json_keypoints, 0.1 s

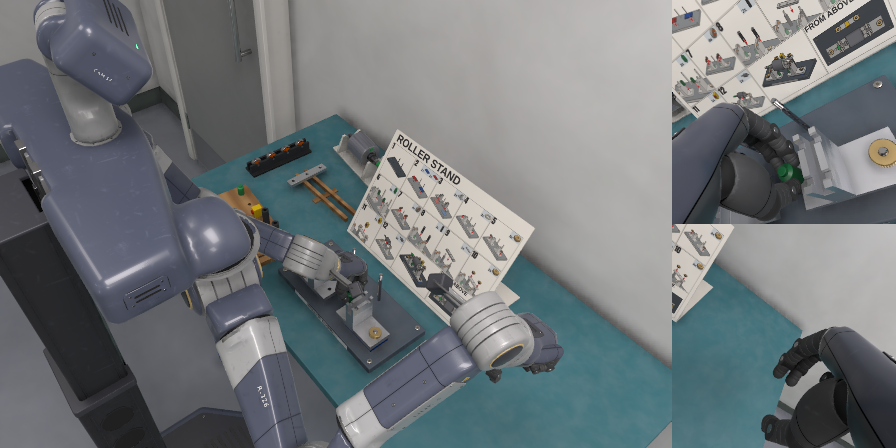R 369 -520 368, 0 0 -100, 100 0 0, 37, tips 15 21 124, 24 73 125, 6 73 125, -10 41 66, -22 39 60. L 401 -117 96, 0 0 -100, -98 -18 0, 9, tips 14 -33 124, 24 -57 125, 6 -58 125, -10 -43 56, -22 -42 51. Base. Camera -109 -733 1130, 42 56 -71, 79 -61 0
{"right": {"points": [369.5, -520.3, 488.0, 340.9, -519.9, 368.0, 397.9, -519.8, 368.0], "thumb": [14.5, 20.8, 124.2], "index": [23.7, 72.6, 125.4], "middle": [6.0, 72.9, 124.9], "ring": [-9.9, 40.6, 65.7], "little": [-21.5, 39.0, 59.5]}, "left": {"points": [401.0, -116.4, 216.1, 386.5, -119.4, 96.1, 415.2, -114.3, 96.1], "thumb": [14.3, -33.2, 123.9], "index": [23.8, -56.7, 125.0], "middle": [6.4, -57.9, 125.4], "ring": [-10.3, -43.0, 56.0], "little": [-21.9, -41.8, 50.6]}, "base": [0.0, 0.0, 0.000]}

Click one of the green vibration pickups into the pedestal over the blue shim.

{"right": {"points": [369.4, -520.3, 488.0, 340.7, -519.9, 368.0, 398.0, -519.8, 368.0], "thumb": [14.7, 20.8, 124.3], "index": [23.6, 73.1, 125.0], "middle": [6.7, 72.1, 125.1], "ring": [-9.9, 40.6, 65.8], "little": [-21.3, 39.0, 59.6]}, "left": {"points": [398.9, -116.9, 204.4, 390.7, -118.4, 84.3, 410.3, -114.9, 84.6], "thumb": [15.0, -51.3, 117.5], "index": [21.7, -47.0, 121.2], "middle": [5.8, -47.6, 120.3], "ring": [-10.6, -42.5, 55.7], "little": [-21.5, -41.8, 50.5]}}
